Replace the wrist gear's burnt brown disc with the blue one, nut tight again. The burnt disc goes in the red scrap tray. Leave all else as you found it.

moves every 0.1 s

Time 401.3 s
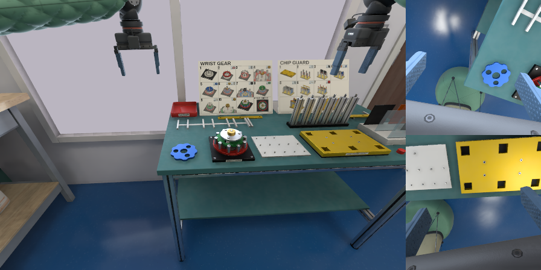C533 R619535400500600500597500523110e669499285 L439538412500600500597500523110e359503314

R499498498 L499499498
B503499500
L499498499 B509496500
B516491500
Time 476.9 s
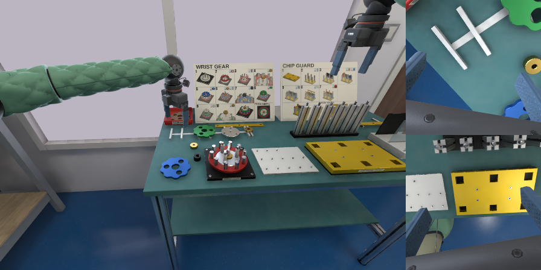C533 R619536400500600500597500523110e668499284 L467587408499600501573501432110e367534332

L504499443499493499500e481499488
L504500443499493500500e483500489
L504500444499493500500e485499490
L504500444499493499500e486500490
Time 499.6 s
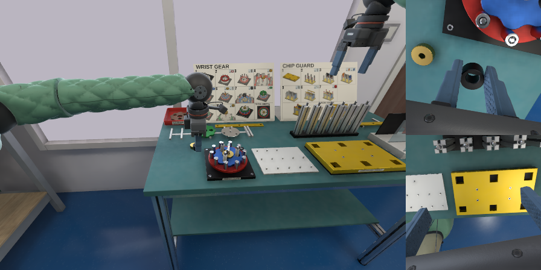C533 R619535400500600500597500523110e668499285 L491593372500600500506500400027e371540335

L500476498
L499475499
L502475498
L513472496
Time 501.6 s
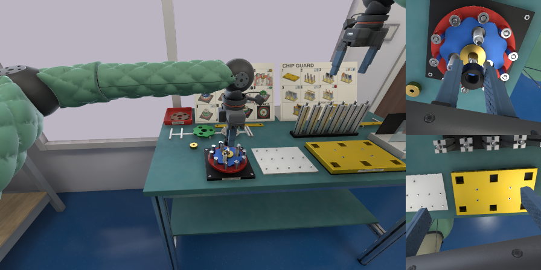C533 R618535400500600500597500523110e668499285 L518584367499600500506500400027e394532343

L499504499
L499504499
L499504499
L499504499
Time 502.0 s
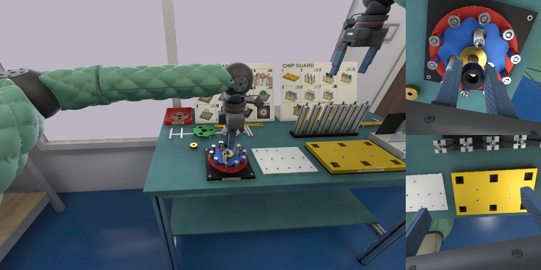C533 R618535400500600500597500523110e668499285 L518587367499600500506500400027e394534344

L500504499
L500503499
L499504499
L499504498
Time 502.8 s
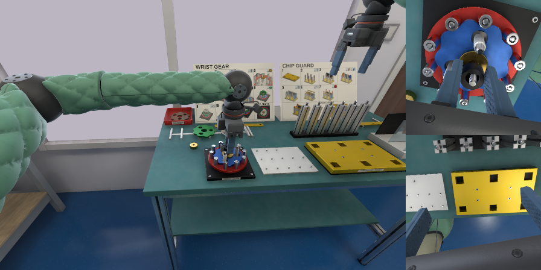C533 R618536400500600500597500523110e668499285 L518592367500600500506500400027e394536344

L499505499
L499504499
L499503499
L499502499500500500510
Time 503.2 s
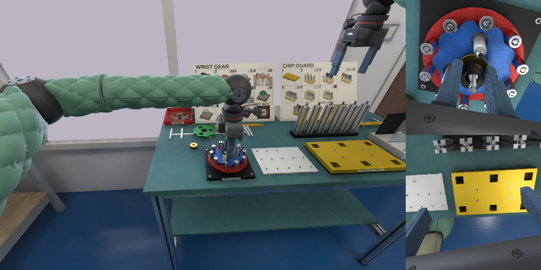C533 R618536400500600500597500523110e668499285 L518594367500600500506500400027e394538344

hold
hold
hold
hold
hold
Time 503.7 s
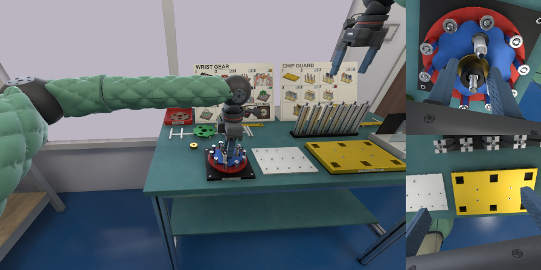C533 R618535400500600500597500523110e668499285 L518594367499600500506500400037e394538344

L500491499e505496501
L500481499e505491500
L500470498e504487499
L498466501e503485498
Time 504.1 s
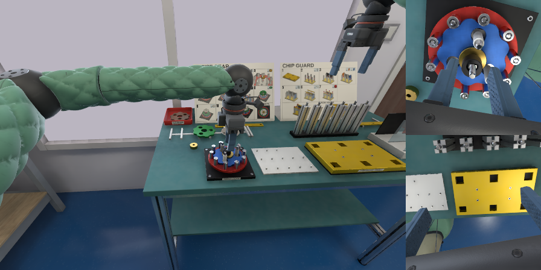C533 R618536400500600500597500523110e668499285 L518586367500600500506500400037e394534344

L492468516e501489498
L486477532500500500540e499497499
L482491543500500500540e500505501
L480500548500500500540e500509502
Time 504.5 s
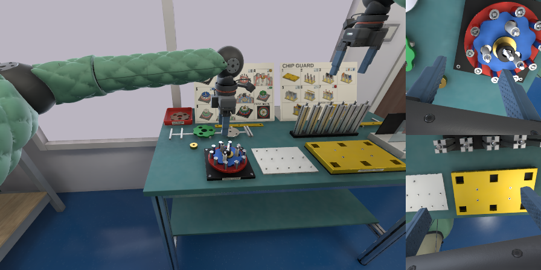C533 R618535400500600500597500523110e668499285 L512578382500600500506500400076e392530342

L480505549501500500540e502511503
L480506548501500500527e505511504
L480508547e507513505
L480511546e508512505
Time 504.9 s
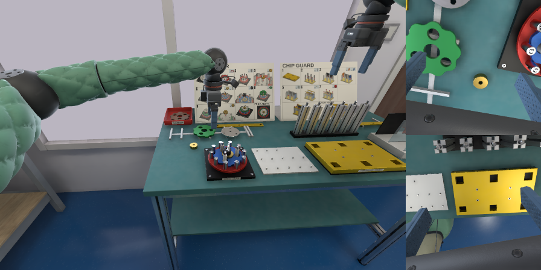C533 R619535400500600500597500523110e668499285 L503582403500600499506499400110e392534343

L482520543
L485529536
L490534524
L494533514
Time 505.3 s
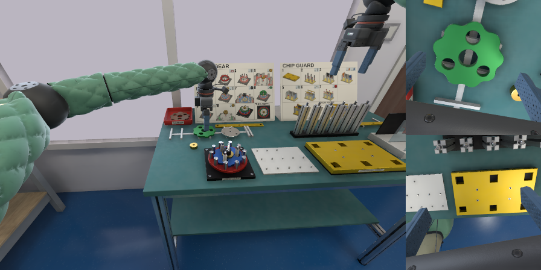C533 R619536400500600500597500523110e668499284 L498595417500600499506499400110e393541344

L497526505
L499515500e506510503
L499506498
hold
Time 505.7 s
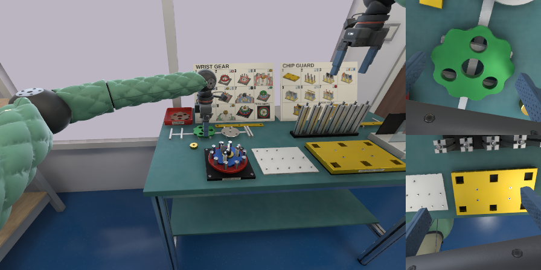C533 R619536400500600500597500523110e668499284 L497601418500600500506500400110e393545345

hold
hold
L500500500
L500501499
L500502499
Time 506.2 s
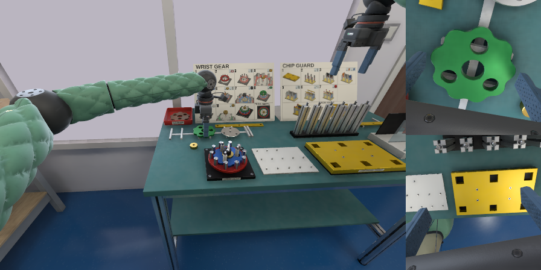C533 R619536400500600500597500523110e668499284 L498602418500600500506500400110e393546345

L499502499
L499503499
L499503499
L499503499
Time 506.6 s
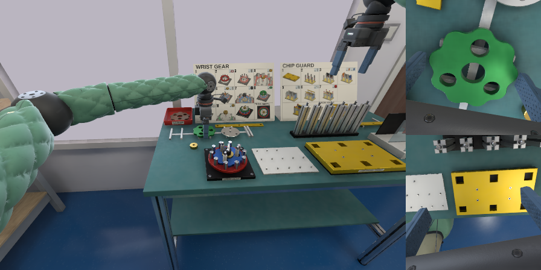C533 R619536400500600500597500523110e668499284 L497604418500600500506500400110e393547345

L499502499
L500501498
hold
L499499499500500500482
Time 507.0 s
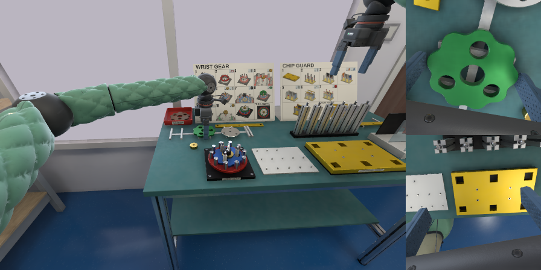C533 R619536400500600500597500523110e668499284 L498605418500600500506500400110e393548345

hold
hold
hold
hold
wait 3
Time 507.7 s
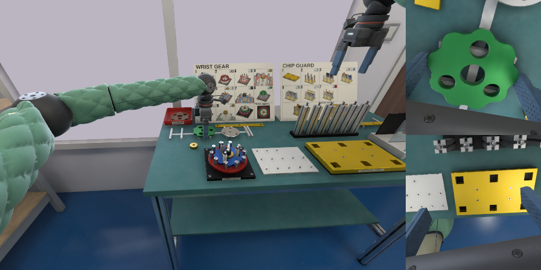C533 R619536400500600500597500523110e668499284 L497605418500600500506500400105e393548345

L500490498
L500480498
L501465495e508483501
L503454490
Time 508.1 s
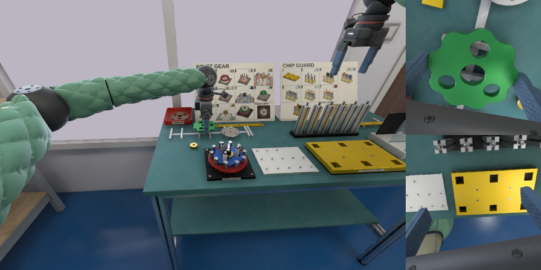C533 R619535400500600500597500523110e668499284 L498595417500600500506500400105e394543344

L508453477
L512463464
L516476455e501487498
L518484450
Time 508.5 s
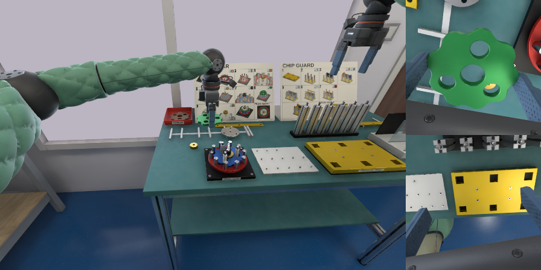C533 R619535400500600500597500523110e668499284 L504581401500600501506501400105e392534343

L519490448
L520492447e505497501
L520494448e508496502
L519495449e508496502
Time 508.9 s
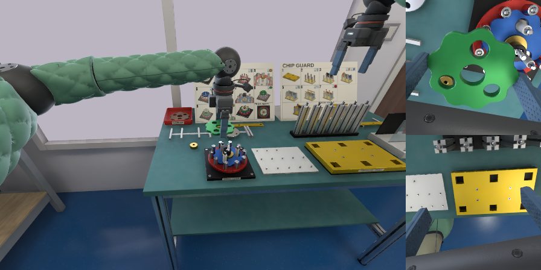C533 R619535400500600500597500523110e668499285 L512579380499600501506501400105e392531342

L516501455
L513507462
L508510478
L503510490
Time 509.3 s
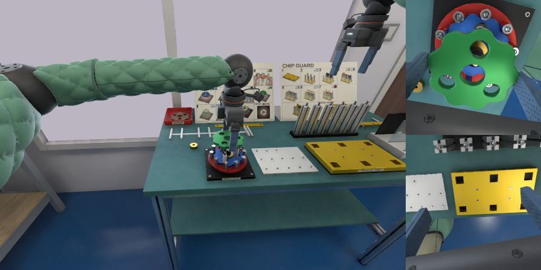C533 R618535400500600500597500523110e668499285 L517582367499600500506500400105e393531343

L500506497
L500501498
hold
hold
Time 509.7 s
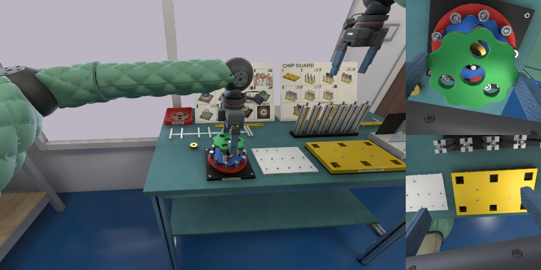C533 R618535400500600500597500523110e668499285 L517583366499600500506500400105e393532343

hold
L499500499
L499503499
L499504499
L499504499
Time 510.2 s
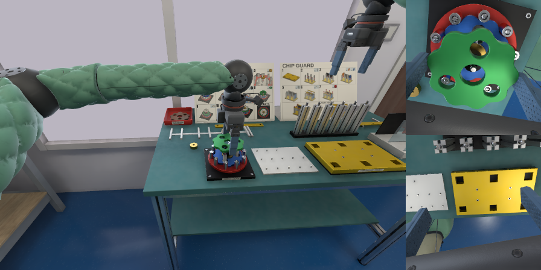C533 R618536400500600500597500523110e668499285 L517585367499600500506500400105e393533343

L499503499
L499503499
L499504499
L500504499
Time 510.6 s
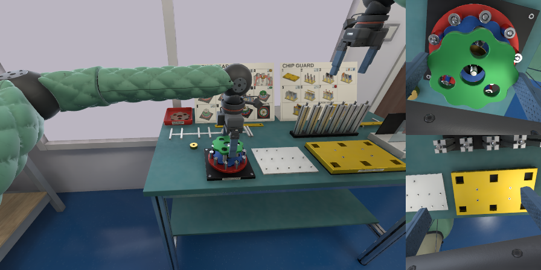C533 R618535400500600500597500523110e668499285 L517588367499600500506500400105e393535343

L500504499
L499504498
L499504498e502502501
L499503499e505503502
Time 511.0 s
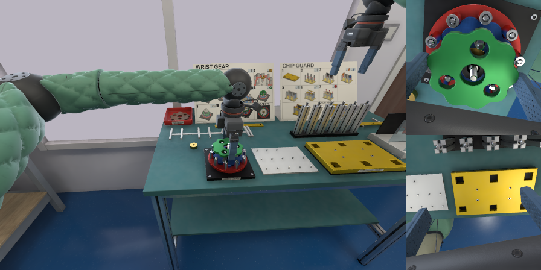C533 R618535400500600500597500523110e668499285 L517590366500600500506500400105e393535344

L500503499e503505502
L500504499
L499504499
L499504499
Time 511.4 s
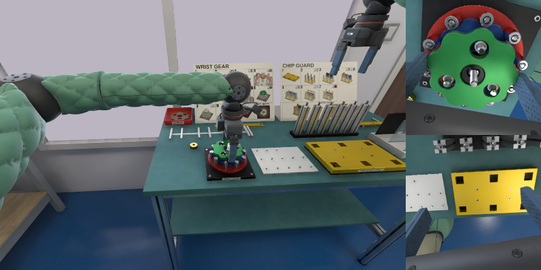C533 R618535400500600500597500523110e668499285 L517592367499600500506500400105e393536344

L499504498
L499503498
L499502499
L500502499500500500510
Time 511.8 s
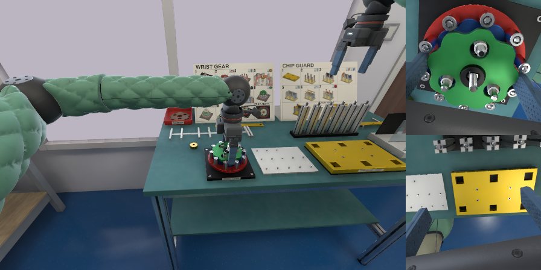C533 R618535400500600500597500523110e668499285 L517595366500600500506500400105e393538344

hold
L499499499
hold
hold
hold
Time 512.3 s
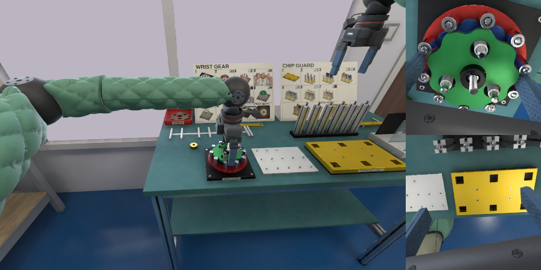C533 R618535400500600500597500523110e668499285 L517595367499600500506500400110e393538344

L500490499
L500480499
L499469499
L500464501500499500500
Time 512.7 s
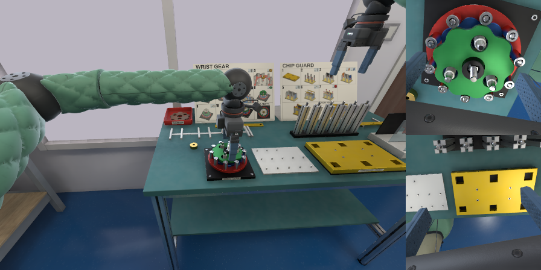C533 R618535400500600500597500523110e668499285 L517588367499600500506500400110e393535343

L502467514500493500500e510484500
L505476529500487500488e516487502
L507489539500484500500e521495505
L509498544500482500500
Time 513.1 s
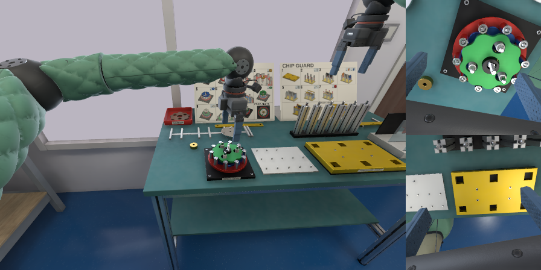C533 R618535400500600500597500523110e668499285 L519578378499600499522500403098e398528344

L509504545501481500500
L508506545501480500500
L507507544501480500500
L508511545501480500500e531509508
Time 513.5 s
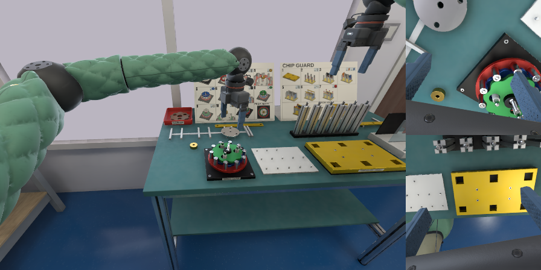C533 R618535400500600500597500523110e668499285 L523581398499600499550500413098e408531347

L508520542501482500500e531514508
L508529539501483500500e531520508
L505536528501488500500e524524507
L502534515501493500500e515522505
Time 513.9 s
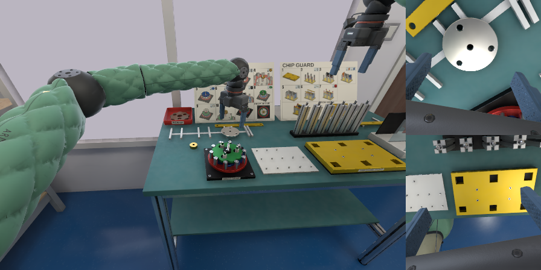C533 R618535400500600500597500523110e667499284 L526592414499600499569500427098e417536349

L501528506
L500516501
L499507499501500499500
hold
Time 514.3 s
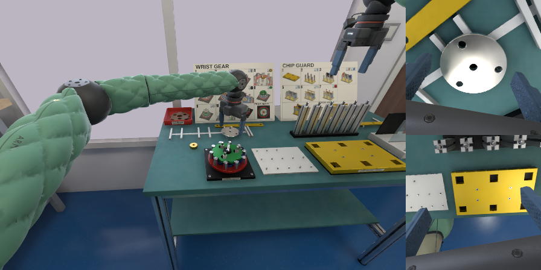C533 R618535400500600500597500523110e668499284 L527602416499600499571500429098e418541350

hold
hold
L500499499
L500501498
L499503498
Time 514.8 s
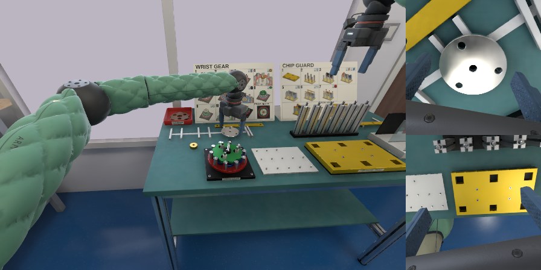C533 R618536400500600500597500523110e668499284 L527602416500600500571500429098e418542350

L499504499
L499503499
L499503499
L499502499
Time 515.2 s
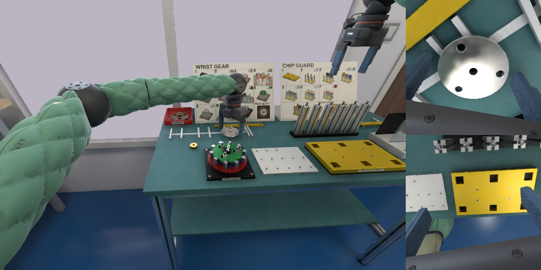C533 R618535400500600500597500523110e668499284 L527604416500600500571500429098e418543350

hold
hold
L500498499500500500473
hold
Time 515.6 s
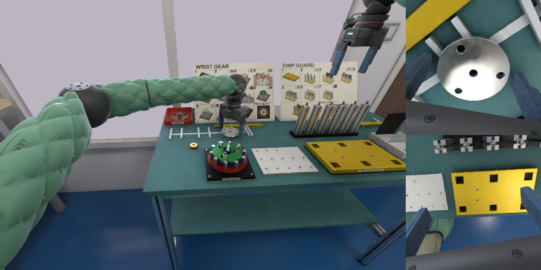C533 R618535400500600500597500523110e668499284 L527605416500600499571500429096e418543350

hold
L499498498
hold
L499498499
hold
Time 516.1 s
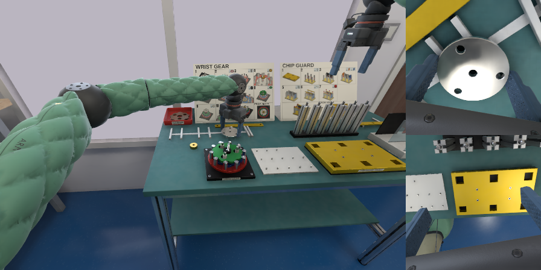C533 R618535400500600500597500523110e668499284 L527605416500600499571500429083e418543350

hold
hold
L499489499
L499478498
L498463494500498500500e505482498
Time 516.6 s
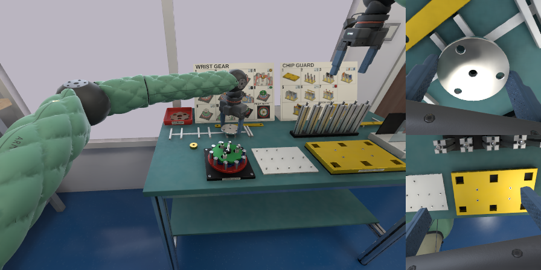C533 R618536400500600500597500523110e668499284 L527599415500600499571500430083e418541350

L498454488500495500500
L495455475500490500500
L492464462500485500500
L490476455500482500500e481485494
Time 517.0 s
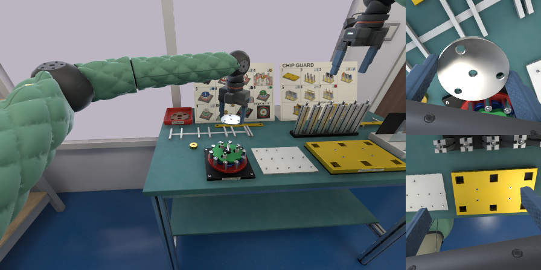C533 R618535400500600500597500523110e668499284 L524583404500600500582500443083e412531347

L491486453499481500500e483487494
L491491453499481500500e483490494
L491493453499481500500e483493494
L491493453500481500500e484492494
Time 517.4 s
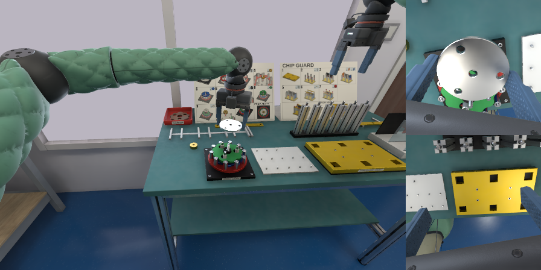C533 R618535400500600500597500523110e668499284 L521579384499600500595501469083e402524343

L490496452500480500500e485493494
L491501457499483500500e488495495
L493506465499486499500
L496510478499491500500
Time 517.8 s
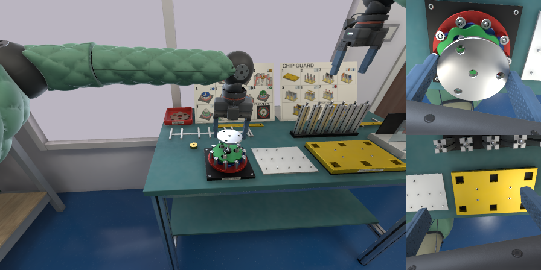C533 R618535400500600500597500523110e668499285 L518581368500600500600500492083e395520340

L498511490499496500500
L499506497
L499501499
hold
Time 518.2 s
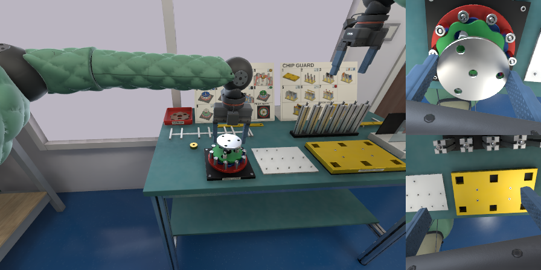C533 R618535400500600500597500523110e668499285 L517583367500600499600500493083e394521340

hold
hold
L499501499
L499503499
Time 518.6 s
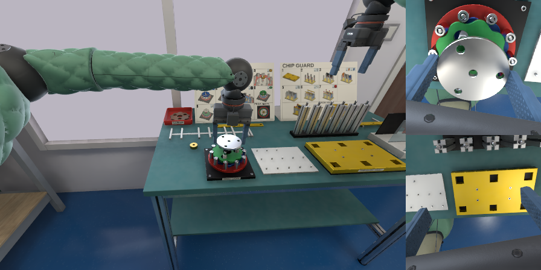C533 R618535400500600500597500523110e668499285 L517584367500600499600500493083e394522341

L500503499
L500503498
L499503498
L499503499
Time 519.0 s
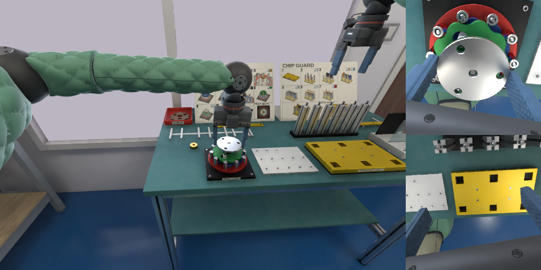C533 R618535400500600500597500523110e668499285 L517586367500600499600500493083e394523341

L499503499
L499504499
L499504499
L500503499
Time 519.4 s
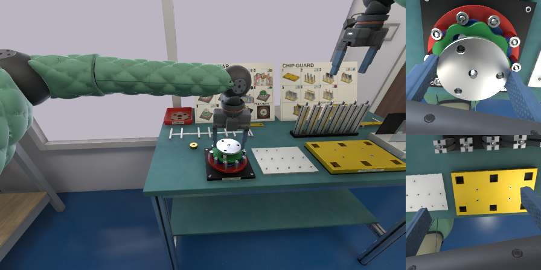C533 R618535400500600500597500523110e668499285 L517588367500600499600500493083e394524341

L500503499
L499503499
L499503498
L499502498501500500514
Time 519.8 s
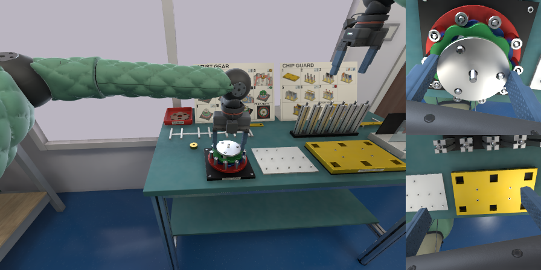C533 R618535400500600500597500523110e668499285 L517591367500600499600500493083e394525342

hold
hold
hold
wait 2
L500491499
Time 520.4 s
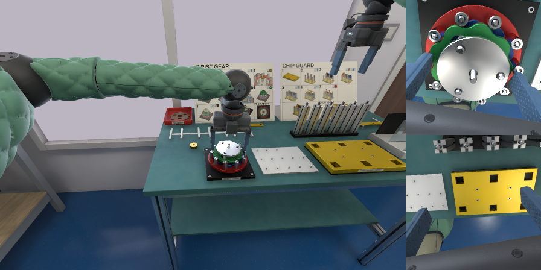C533 R618535400500600500597500523110e668499285 L517591367500600500600500493097e394525342

L499482499e504492499
L496471501500498500500
L492467505500495500500
L484476511500490500500
